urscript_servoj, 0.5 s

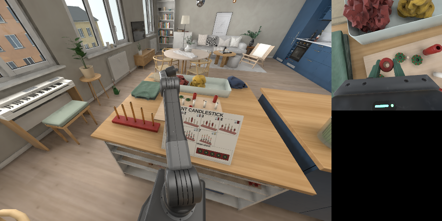R joints -21 70 24 -19 59 -143, 899 183 141, 52 -10 -85, -18 -98 0, 34. Torso joints 455. Base. Head 15 40. Camera -84 23 666, 74 19 -65, 25 -97 0
servoj([-0.3580, 1.2284, 0.4122, -0.3236, 1.0289, -2.5044])
rq_move(177)
set_torso([0.455])
set_base([0.000, 0.000, 0.0000])
set_head([0.2562, 0.6999])

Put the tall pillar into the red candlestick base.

servoj([-0.4654, 0.9618, 0.8457, -0.4074, 0.9013, -2.3391])
rq_move(197)
set_base([0.000, 0.000, -0.0001])
set_head([0.2532, 0.6995])
